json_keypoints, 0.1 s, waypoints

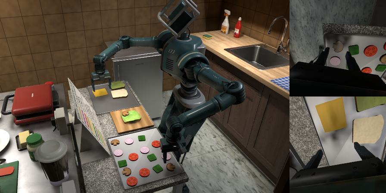R 533 -151 92, 0 0 -100, -99 -15 0, 100. L 278 558 58, 0 -1 -100, 100 -7 0, 53. Base. Camera 601 1332 915, -21 -83 -52, -97 24 0
{"right": {"points": [532.8, -150.4, 212.4, 592.1, -141.7, 92.3, 473.0, -159.3, 92.5]}, "left": {"points": [277.3, 558.3, 178.1, 313.9, 554.9, 58.2, 241.3, 560.3, 58.0]}, "base": [0.0, 0.0, 0.000]}

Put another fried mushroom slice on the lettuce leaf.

{"right": {"points": [532.3, -150.5, 211.8, 592.0, -141.1, 92.0, 472.9, -159.0, 91.7]}, "left": {"points": [277.2, 557.7, 172.1, 313.9, 554.9, 52.2, 241.3, 560.3, 51.9]}, "base": [0.1, -0.2, 0.000]}
